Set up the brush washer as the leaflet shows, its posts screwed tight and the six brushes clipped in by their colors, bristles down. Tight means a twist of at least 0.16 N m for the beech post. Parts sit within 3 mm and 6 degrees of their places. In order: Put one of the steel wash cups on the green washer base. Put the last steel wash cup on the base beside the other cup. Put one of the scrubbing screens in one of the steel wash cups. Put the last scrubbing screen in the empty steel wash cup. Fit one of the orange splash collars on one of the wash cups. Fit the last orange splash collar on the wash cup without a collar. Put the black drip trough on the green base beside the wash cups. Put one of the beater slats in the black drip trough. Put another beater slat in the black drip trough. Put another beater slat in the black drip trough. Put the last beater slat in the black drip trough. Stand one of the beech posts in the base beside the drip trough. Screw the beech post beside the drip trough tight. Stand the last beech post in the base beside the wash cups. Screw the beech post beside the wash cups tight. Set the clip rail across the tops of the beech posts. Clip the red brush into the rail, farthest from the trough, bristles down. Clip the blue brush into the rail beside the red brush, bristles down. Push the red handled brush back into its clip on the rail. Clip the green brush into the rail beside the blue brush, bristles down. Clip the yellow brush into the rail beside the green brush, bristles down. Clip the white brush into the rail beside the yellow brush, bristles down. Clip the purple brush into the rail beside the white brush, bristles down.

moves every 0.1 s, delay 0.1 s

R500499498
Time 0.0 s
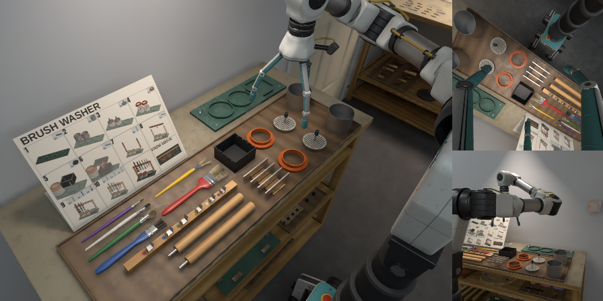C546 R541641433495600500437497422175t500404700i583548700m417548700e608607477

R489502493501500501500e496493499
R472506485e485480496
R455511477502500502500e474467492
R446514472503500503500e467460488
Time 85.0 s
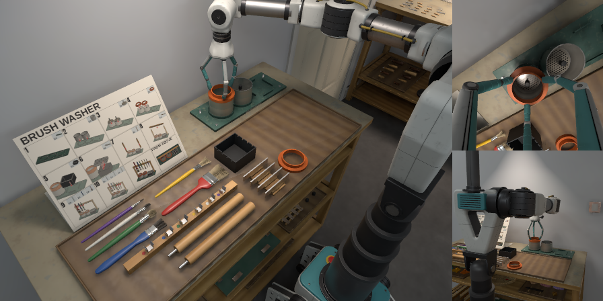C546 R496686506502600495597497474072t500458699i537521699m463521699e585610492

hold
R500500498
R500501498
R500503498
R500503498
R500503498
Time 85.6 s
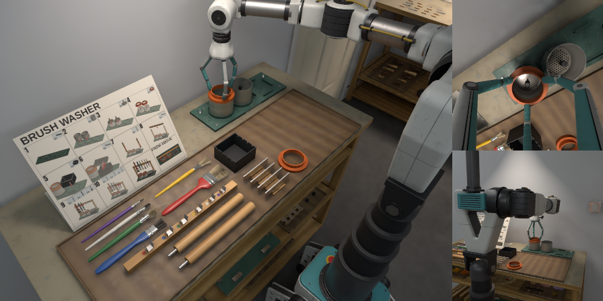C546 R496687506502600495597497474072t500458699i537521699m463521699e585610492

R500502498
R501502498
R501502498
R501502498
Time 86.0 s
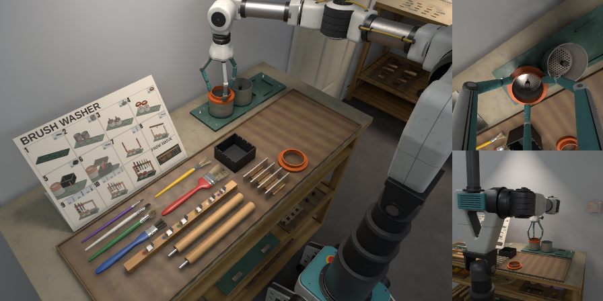C546 R496688506502600495597497474072t500458699i537521699m463521699e585611492

R501503498
R500499499
R500499499
hold
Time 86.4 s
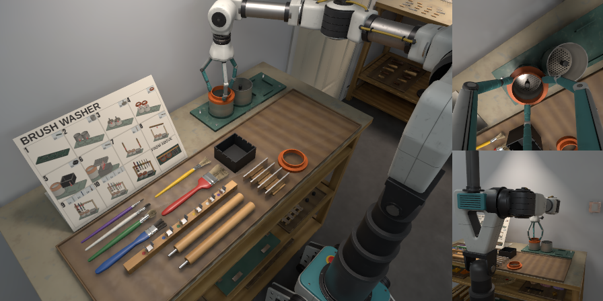C546 R496688506502600495597497474072t500458699i537521699m463521699e585611492

hold
R501499498
hold
Rt500508499i490493498m510493498
Rt500503500i497498500m503498500
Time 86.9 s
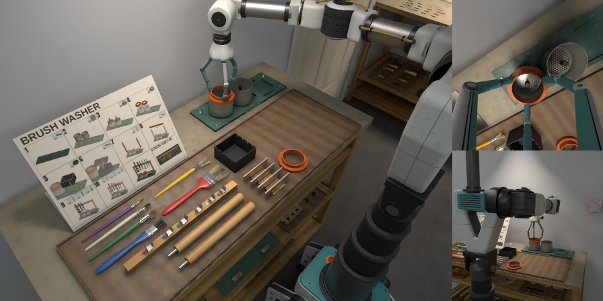C546 R496688506502600495597497474072t500458699i537521699m463521699e585611492

Rt500499500i500501500m500501500
Rt500499500i501501500m499501500
Rt500499500i502501500m498501500
Rt500498500i502501500m498501500
Rt500495500i505503500m495503500
Rt500493500i505503500m495503500
Rt500495500i504503500m496503500
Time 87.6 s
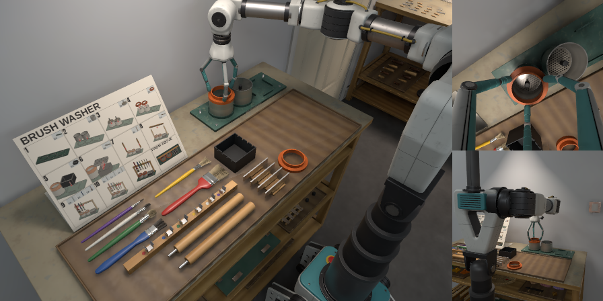C546 R497688506502600495597497474083t500452699i542524699m458523699e585611492

hold
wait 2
R501492498
R502485498
R503476497
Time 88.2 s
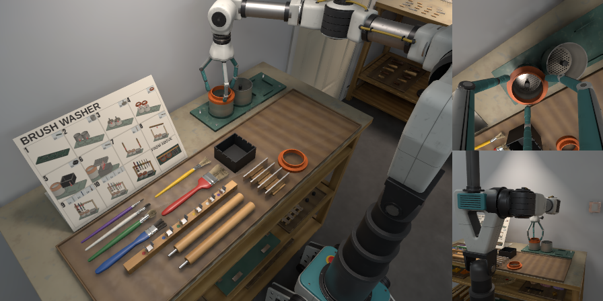C546 R497687505502600495597497474089t500449699i544526699m456525699e585611492

R505473494
R512477483
R522485472
R530492463
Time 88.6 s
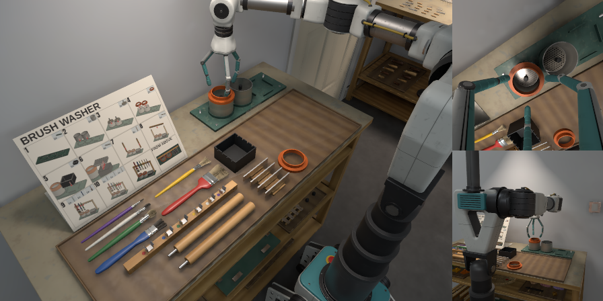C546 R499680503502600496597497474089t500449699i544526699m456525699e587607494

R536497460
R538499457
R539499455
R540498454
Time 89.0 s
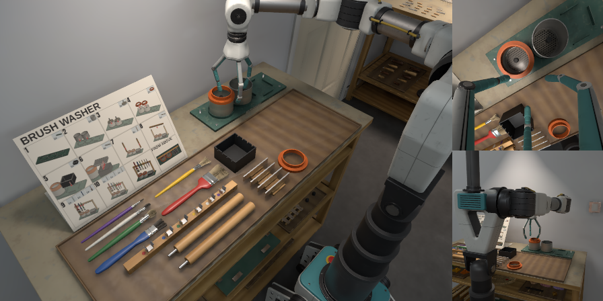C546 R510679491501600496597498474089t500449699i544526699m456526699e598608502

R540498454
R540498453
R539499452
R539501453
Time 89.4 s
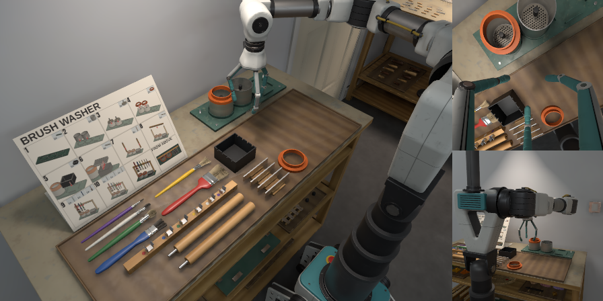C546 R523679477501600496597498474089t500449699i544526699m456526699e607609507

R538502455
R539503457
R538504457
R538505456
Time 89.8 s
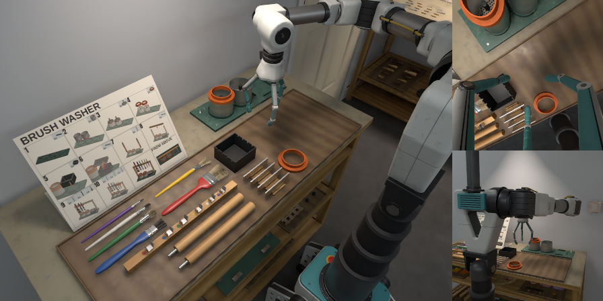C546 R535680463501600496597498474089t500449699i544526699m456526699e612610509

R538507456
R538512459
R539518463
R538525467
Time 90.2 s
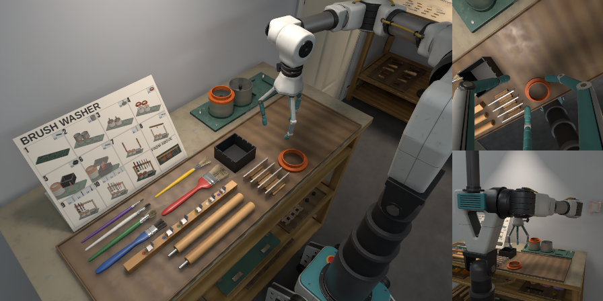C546 R547683450502600496597497474089t500449699i544526699m456526699e614613510

R535529470
R525534477
R514537485
R505534492
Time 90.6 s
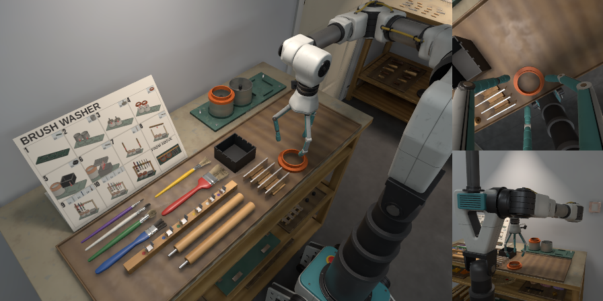C546 R558692441502600496597497474089t500449699i544526699m456526699e617619509

R501528496
R500517498
hold
hold
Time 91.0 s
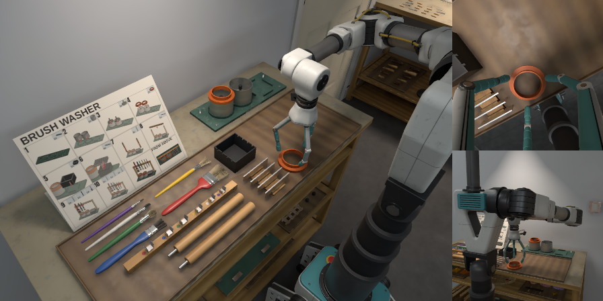C546 R559701440502600495597497474089t500449699i544526699m456526699e617624508

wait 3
R500500499
R499502499
R499506499e501499501
R499508499
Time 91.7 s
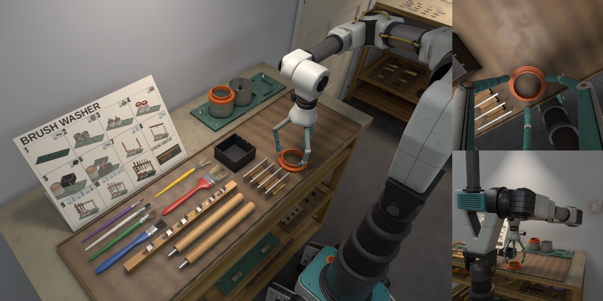C546 R559702440502600495597497474089t500449699i544526699m456526699e617625508

R499510499
R500510500
R500509499
R500506499
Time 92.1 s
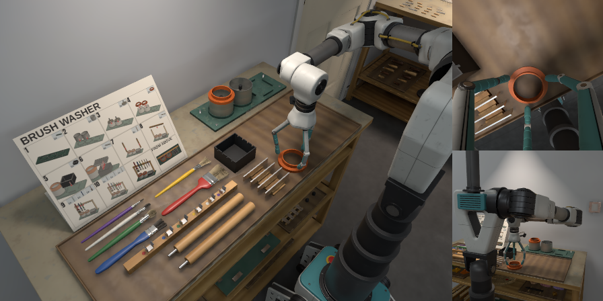C546 R558705440502600495597497474089t500449699i544526699m456526699e617625508

hold
R500501499
hold
hold
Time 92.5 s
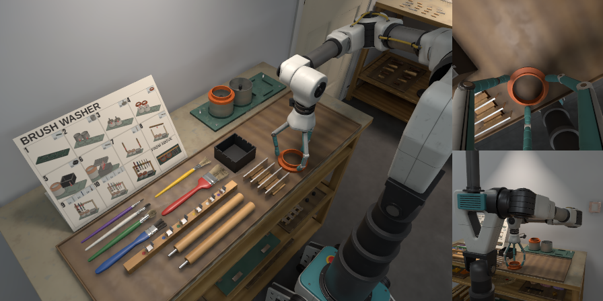C546 R558707440502600495597497474089t500449699i544526699m456526699e617626508

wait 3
Rt500506500i495497500m505497500
Rt500511500i491495500m509495500
Rt500505500i494496500m506496500
Ri499499500m501500500
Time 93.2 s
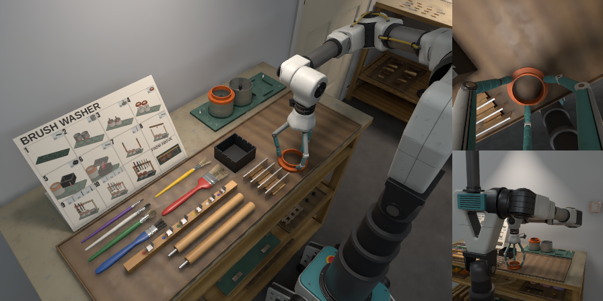C546 R558707440502600495597497474075t500456699i539522699m461522700e617626508

Rt500503500i496498500m504498500
Rt500510499i488494498m512494498
Rt500516498i481489497m519489497
Rt500516497i479488496m521488496
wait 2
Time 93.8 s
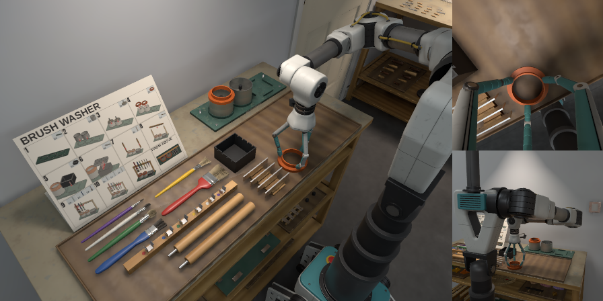C546 R558707440502600495597497474072t500458699i537521699m463521699e617626508

Rt500514498i481488496m519488496
Rm519489496
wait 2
R500494498
R500488498
R500480498
R500474498
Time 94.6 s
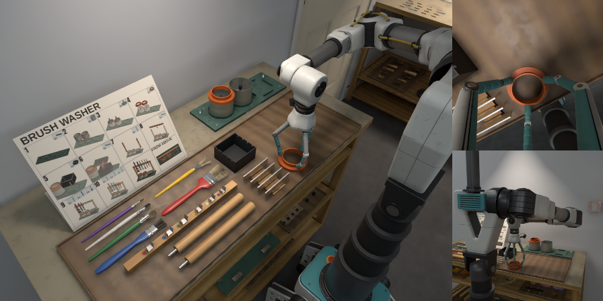C546 R558706440502600495597497474071t500459699i537522699m463522699e617626508

R499467499
R498463502
R495464511
R491468522
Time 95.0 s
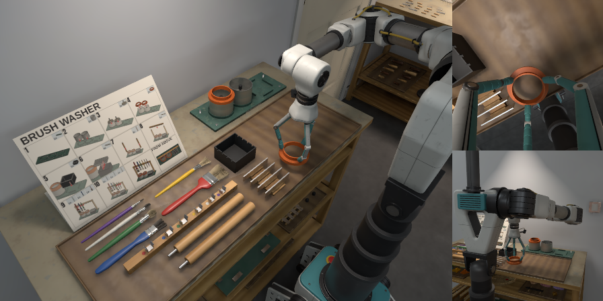C546 R558696440502600495597497474071t500459699i537522699m463522699e617621509

R486475534
R483482542
R480486548
R479488551
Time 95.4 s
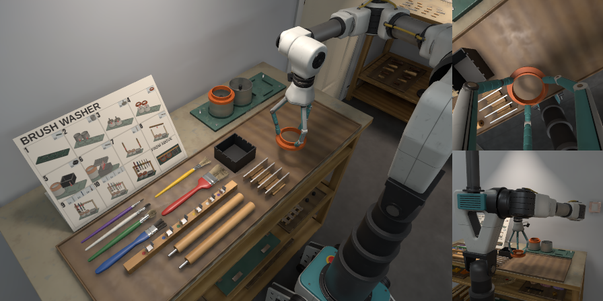C546 R554688450502600495597497474071t500459699i537522699m463522699e620616511

R478487553
R478487552
R477488553
R477490553
